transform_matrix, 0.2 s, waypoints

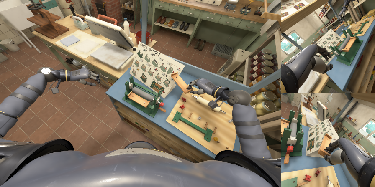R 467 -279 241, 27 21 -94, 83 44 34, 3, tips 15 38 124, 24 57 126, 6 57 125, -10 42 56, -22 41 51. L 481 301 251, 18 -39 -90, -37 82 -43, 20, tips 15 -30 125, 24 -64 126, 7 -64 126, -10 -40 66, -22 -39 59. Base. Camera 118 4 747, 52 3 -85, 6 -100 0
right matrix: -0.485 0.832 0.271 0.467 0.873 0.442 0.206 -0.279 0.052 0.337 -0.940 0.241; gripper: 0.003; thumb: 0.015 0.038 0.124; index: 0.024 0.057 0.126; middle: 0.006 0.057 0.125; ring: -0.010 0.042 0.056; little: -0.022 0.041 0.051
left matrix: -0.914 -0.367 0.176 0.481 -0.407 0.824 -0.395 0.301 0.000 -0.432 -0.902 0.251; gripper: 0.020; thumb: 0.015 -0.030 0.125; index: 0.024 -0.064 0.126; middle: 0.007 -0.064 0.126; ring: -0.010 -0.040 0.066; little: -0.022 -0.039 0.059
base: 0.000 0.000 0.000

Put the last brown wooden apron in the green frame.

right matrix: -0.610 0.754 0.244 0.493 0.791 0.559 0.250 -0.232 0.052 0.345 -0.937 0.246; gripper: 0.000; thumb: 0.017 0.055 0.118; index: 0.022 0.048 0.122; middle: 0.006 0.047 0.121; ring: -0.010 0.043 0.056; little: -0.021 0.041 0.052
left matrix: -0.914 -0.367 0.175 0.480 -0.407 0.824 -0.396 0.301 0.001 -0.433 -0.902 0.250; thumb: 0.015 -0.029 0.125; middle: 0.007 -0.065 0.126; ring: -0.010 -0.040 0.065; little: -0.021 -0.039 0.059
